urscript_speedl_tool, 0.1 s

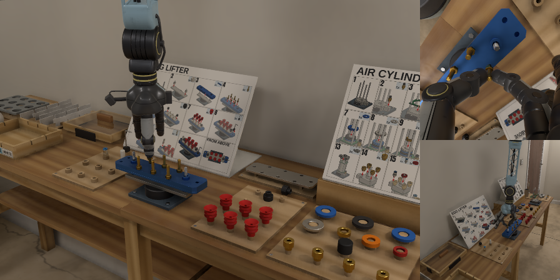R -164 479 1180, 0 100 4, -10 -4 99, 3, tips 0 -15 175, 30 99 175, 0 11 178, -30 105 172. Base. Camera 1381, 0 36 93, 100 1 0

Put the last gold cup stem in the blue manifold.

speedl(in_tool([0.001, 0.000, 0.009, 0.00, 0.00, 0.00]), a=5)
rq_move(255)
set_thumb([0.000, 0.000, 0.000])
set_index([0.000, 0.000, 0.000])
set_middle([0.000, 0.000, 0.000])
set_ring([0.000, 0.000, 0.000])
set_base([0.000, 0.000, 0.00])
